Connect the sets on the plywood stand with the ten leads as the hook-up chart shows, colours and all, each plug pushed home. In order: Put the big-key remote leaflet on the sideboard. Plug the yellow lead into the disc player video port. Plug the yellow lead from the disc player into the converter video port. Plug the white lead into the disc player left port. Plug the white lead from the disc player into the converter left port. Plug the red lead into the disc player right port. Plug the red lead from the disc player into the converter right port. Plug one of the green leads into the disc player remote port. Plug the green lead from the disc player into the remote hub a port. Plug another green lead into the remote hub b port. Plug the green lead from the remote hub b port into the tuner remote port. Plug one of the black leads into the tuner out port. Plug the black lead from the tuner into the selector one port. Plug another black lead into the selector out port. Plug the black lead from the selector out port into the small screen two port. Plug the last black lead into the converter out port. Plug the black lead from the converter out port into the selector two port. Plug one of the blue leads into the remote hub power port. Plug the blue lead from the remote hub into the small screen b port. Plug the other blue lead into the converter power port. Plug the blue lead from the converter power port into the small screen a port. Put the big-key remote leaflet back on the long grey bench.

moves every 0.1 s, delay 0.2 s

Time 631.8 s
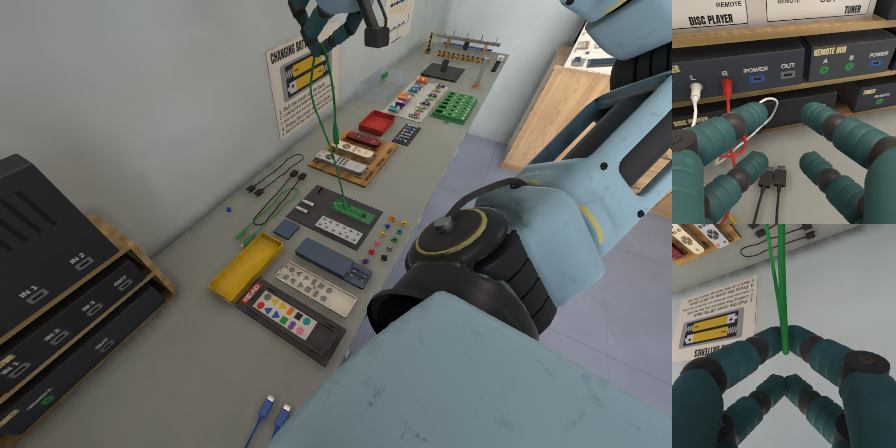C549 R490531366463572558416501445000t518495632i519506633m481505632r481495632e581522315 L376606188433531568572503569020t519518631i519482631m481482631r481519631e454534117 E446549

hold
hold
R501500500
hold
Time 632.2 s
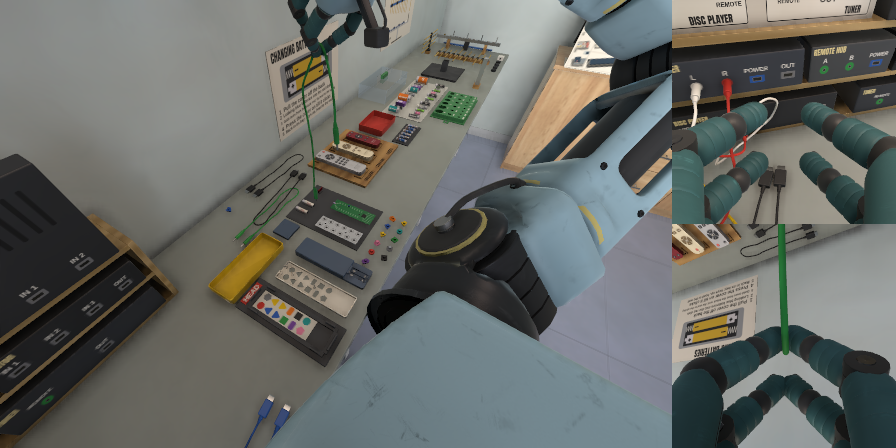C549 R490531366463572558416501445000t518495632i519506633m481505632r481495632e581522315 L376606188433531568572503569020t519518631i519482631m481482631r481519631e454534117 E446549

hold
hold
hold
hold
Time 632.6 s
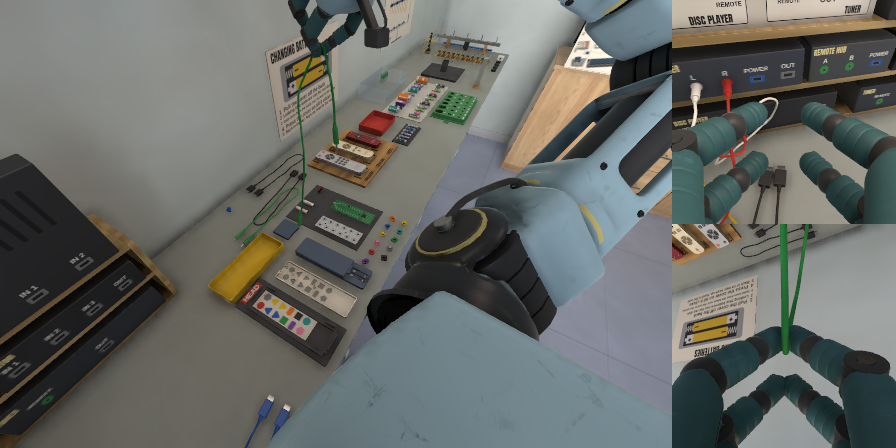C549 R490531366463572558416501445000t518495632i519506633m481505632r481495632e581522315 L376606188433531568572503569020t519518631i519482631m481482631r481519631e454534117 E446549

hold
hold
hold
hold
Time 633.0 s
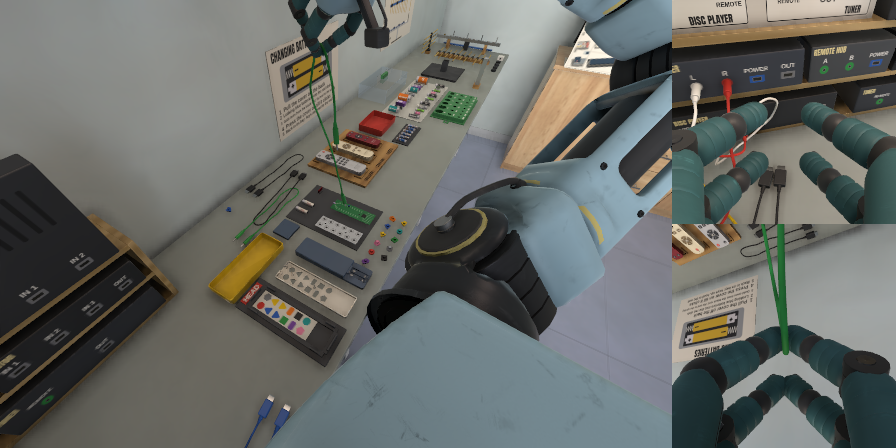C549 R490531366463572558416501445000t518495632i519506633m481505632r481495632e581522315 L376606188433531568572503569020t519518631i519482631m481482631r481519631e454534117 E446549

hold
hold
hold
hold
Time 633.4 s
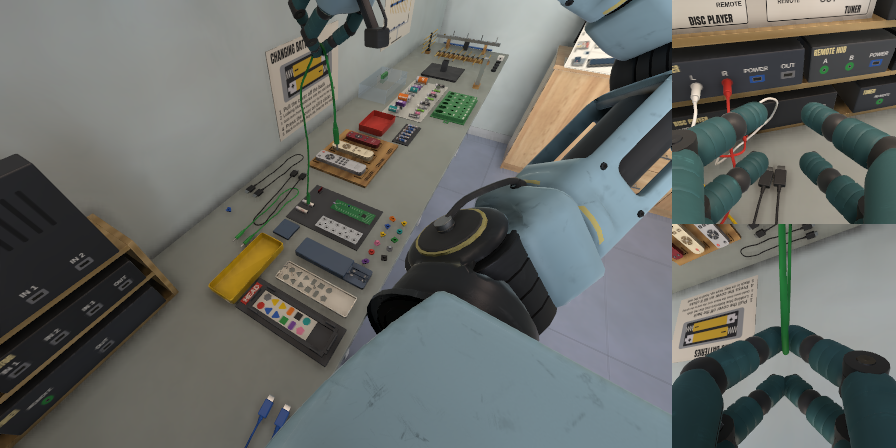C549 R490531366463572558416501445000t518495632i519506633m481505632r481495632e581522315 L376606188433531568572503569020t519518631i519482631m481482631r481519631e454534117 E446549

hold
hold
hold
hold
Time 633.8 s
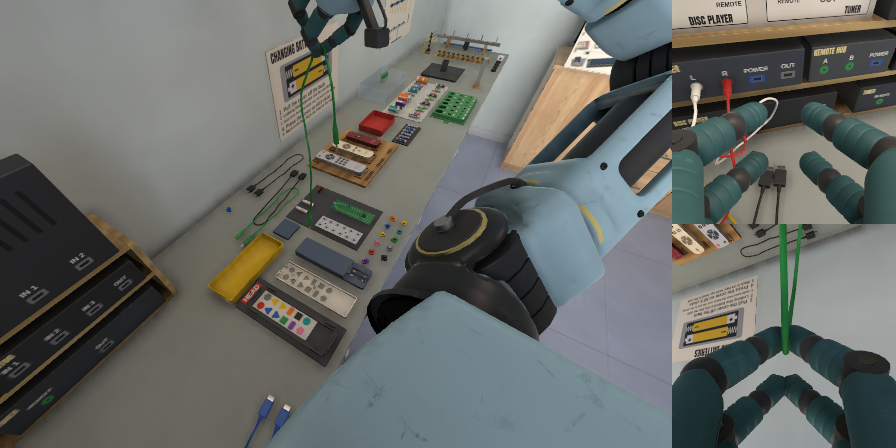C549 R490531366463572558416501445000t518495632i519506633m481505632r481495632e581522315 L376606188433531568572503569020t519518631i519482631m481482631r481519631e454534117 E446549

hold
hold
hold
hold
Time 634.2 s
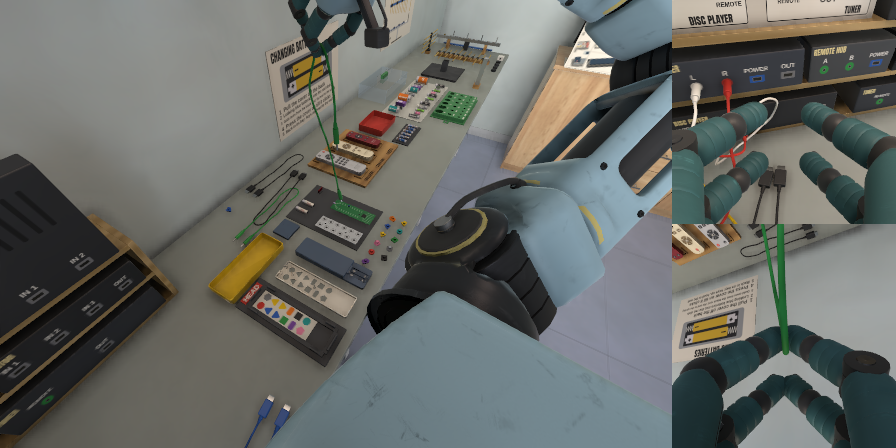C549 R490531366463572558416501445000t518495632i519506633m481505632r481495632e581522315 L376606188433531568572503569020t519518631i519482631m481482631r481519631e454534117 E446549

hold
hold
hold
hold
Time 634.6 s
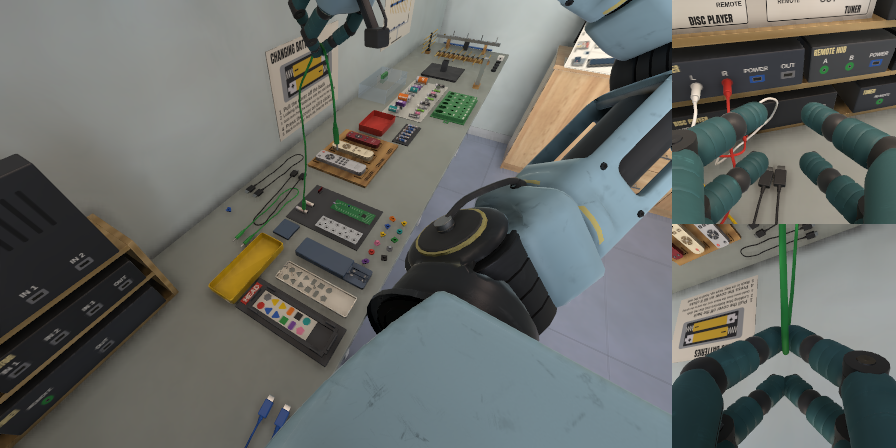C549 R490531366463572558416501445000t518495632i519506633m481505632r481495632e581522315 L376606188433531568572503569020t519518631i519482631m481482631r481519631e454534117 E446549

hold
hold
hold
hold
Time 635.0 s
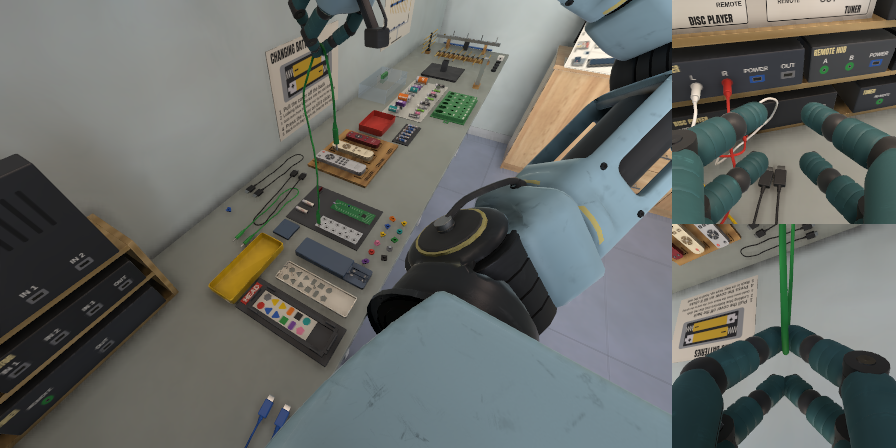C549 R490531366463572558416501445000t518495632i519506633m481505632r481495632e581522315 L376606188433531568572503569020t519518631i519482631m481482631r481519631e454534117 E446549

hold
hold
hold
hold
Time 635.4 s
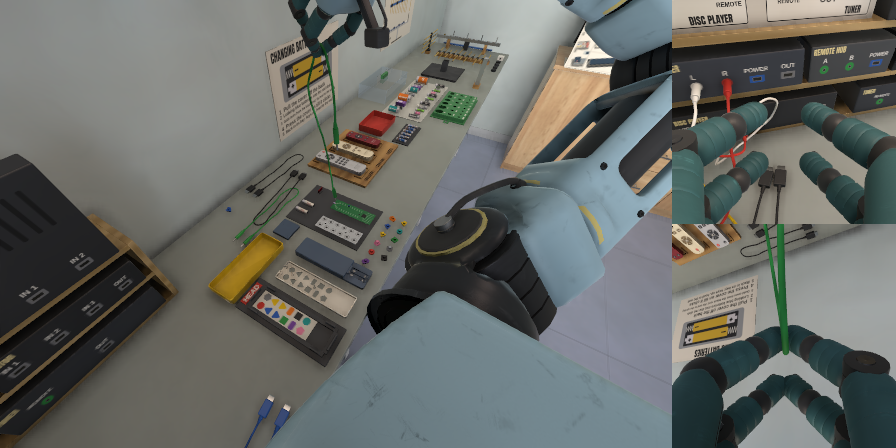C549 R490531366463572558416501445000t518495632i519506633m481505632r481495632e581522315 L376606188433531568572503569020t519518631i519482631m481482631r481519631e454534117 E446549

hold
hold
hold
hold
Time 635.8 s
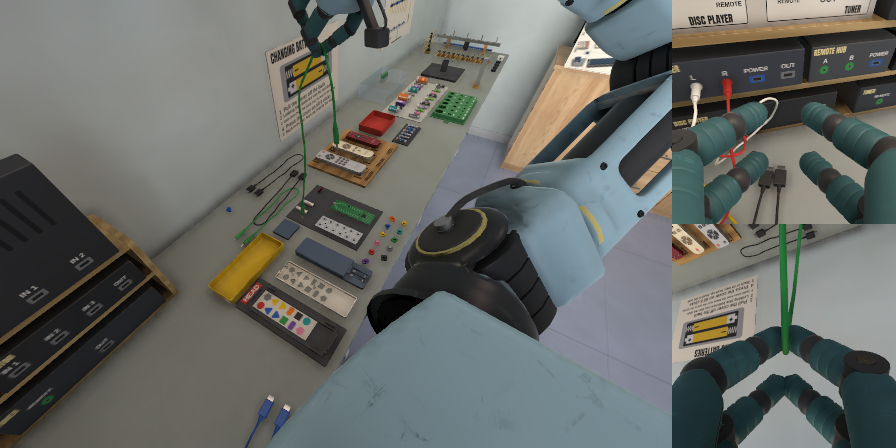C549 R490531366463572558416501445000t518495632i519506633m481505632r481495632e581522315 L376606188433531568572503569020t519518631i519482631m481482631r481519631e454534117 E446549

hold
hold
hold
hold
